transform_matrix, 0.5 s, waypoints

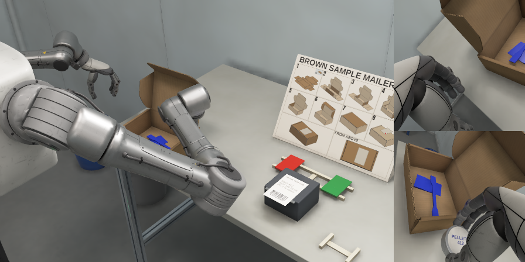R 582 -71 921, 0 -1 -100, 58 81 -1, 46, tips 13 19 134, 25 79 135, 7 84 136, -12 77 131. L 566 349 949, -8 3 -100, -94 34 9, 54, tips 13 -16 134, 25 -86 135, 6 -86 135, -11 -86 131. Base. Camera -290 -1040 1846, 56 60 -57, 69 -72 -8
right matrix: -0.811 0.585 0.000 0.582 0.585 0.811 -0.009 -0.071 -0.006 -0.008 -1.000 0.921; gripper: 0.046; thumb: 0.013 0.019 0.134; index: 0.025 0.079 0.135; middle: 0.007 0.084 0.136; ring: -0.012 0.077 0.131
left matrix: -0.339 -0.937 -0.083 0.566 -0.941 0.337 0.030 0.349 0.000 0.089 -0.996 0.949; gripper: 0.054; thumb: 0.013 -0.016 0.134; index: 0.025 -0.086 0.135; middle: 0.006 -0.086 0.135; ring: -0.011 -0.086 0.131
base: 0.000 0.000 0.000

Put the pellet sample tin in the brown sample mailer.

right matrix: -0.951 0.308 -0.002 0.559 0.308 0.951 -0.004 0.043 0.001 -0.004 -1.000 0.928; gripper: 0.032; thumb: 0.013 0.042 0.129; index: 0.024 0.068 0.133; middle: 0.007 0.073 0.133; ring: -0.011 0.076 0.131
left matrix: -0.347 -0.935 -0.076 0.566 -0.938 0.346 0.029 0.348 -0.001 0.082 -0.997 0.949; gripper: 0.053
base: 0.000 -0.001 0.000
